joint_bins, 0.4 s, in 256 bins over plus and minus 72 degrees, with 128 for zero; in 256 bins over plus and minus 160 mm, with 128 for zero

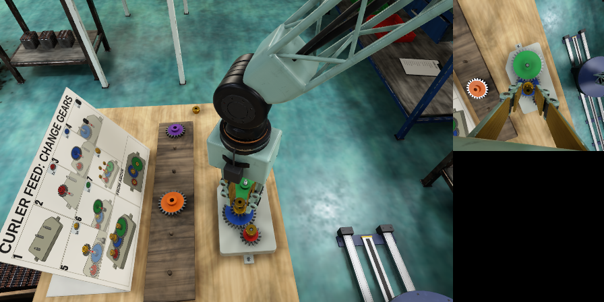R joints 26 43 98 0 39 92, 756 -347 98, 0 0 -100, -89 46 0, 37. Torso joints 155. Base. Camera 808 -12 719, -3 -62 -78, -100 6 -1

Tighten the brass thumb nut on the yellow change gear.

128 128 128 128 128 64 54 128 128 128 128
